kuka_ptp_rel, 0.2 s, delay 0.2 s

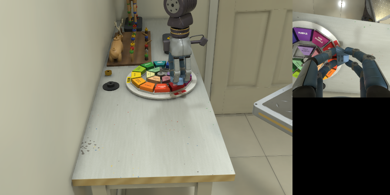R joints -16 43 119 0 18 -138, 672 128 84, 0 0 -100, -90 44 0, 19, tips 18 -18 146, 18 17 146, -18 18 146, -18 -18 146. Torso joints 520. Base. Camera 14 685 550, 71 -45 -54, -56 -83 -5

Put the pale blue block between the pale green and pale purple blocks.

PTP_REL {A1 2.17, A2 1.87, A3 -5.65, A4 0.12, A5 3.84, A6 6.05}
GRIP(4.4)
